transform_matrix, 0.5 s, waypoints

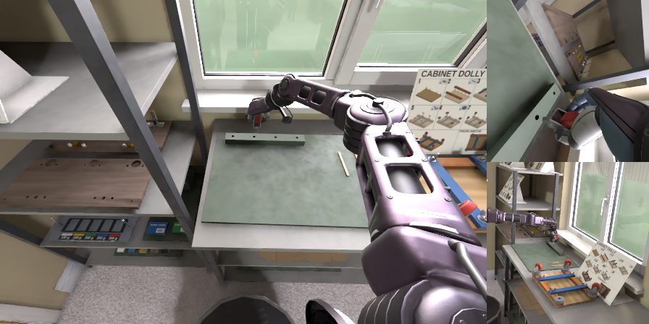R 686 -225 110, 39 -16 -91, 35 94 -1, 22, tips 14 21 104, 17 56 106, 4 55 106, -10 51 102, -23 50 92. Base. Head -15 49. Camera 128 -23 557, 63 -17 -76, -26 -97 0
matrix: -0.853 0.349 0.389 0.686 0.312 0.937 -0.157 -0.225 -0.419 -0.013 -0.908 0.110; gripper: 0.022; thumb: 0.014 0.021 0.104; index: 0.017 0.056 0.106; middle: 0.004 0.055 0.106; ring: -0.010 0.051 0.102; little: -0.023 0.050 0.092
base: 0.000 0.000 0.000
head: -0.261 0.854

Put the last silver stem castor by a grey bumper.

matrix: -0.675 0.674 0.301 0.631 0.607 0.739 -0.293 -0.275 -0.420 -0.015 -0.907 0.177; gripper: 0.008; thumb: 0.014 0.047 0.094; index: 0.017 0.040 0.100; middle: 0.004 0.046 0.103; ring: -0.010 0.048 0.101; little: -0.023 0.051 0.092
head: -0.259 0.854
